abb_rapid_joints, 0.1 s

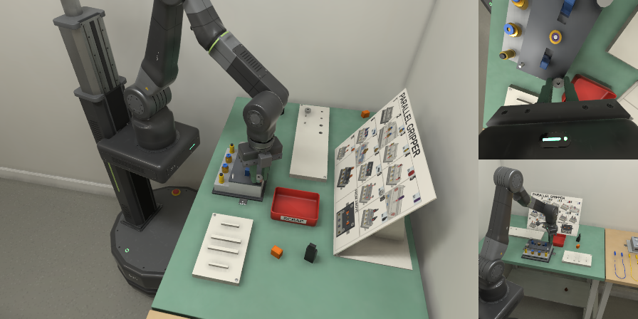R joints 5 33 91 0 56 40, 519 -107 80, 0 0 -100, 71 71 0, 22. Torso joints 430. Base. Camera 773 -735 774, -33 65 -68, 89 45 -1
MoveAbsJ [5.1,33.4,90.6,-0.3,55.9,40.2], vmax, fine, tool0;
g_MoveTo 21.9;
Set_torso [430.0];
Set_base [0.0,0.0,0.0];

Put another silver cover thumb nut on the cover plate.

MoveAbsJ [5.1,33.6,90.6,-0.3,55.9,67.4], vmax, fine, tool0;
g_MoveTo 0.2;
